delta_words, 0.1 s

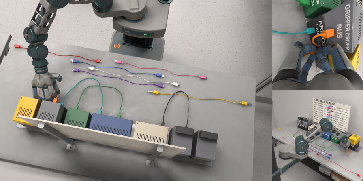R -434 1189 363, 3 70 -72, -89 -31 -33, 7, tips 0 -19 155, 10 0 151, 0 7 151, -20 0 156. Base. Camera 1248, 1 94 34, 100 -1 0

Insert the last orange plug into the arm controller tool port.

R left 3 near 11 tipnear 1 close 7t500522487i477500484m500478484r535500476 B500500500
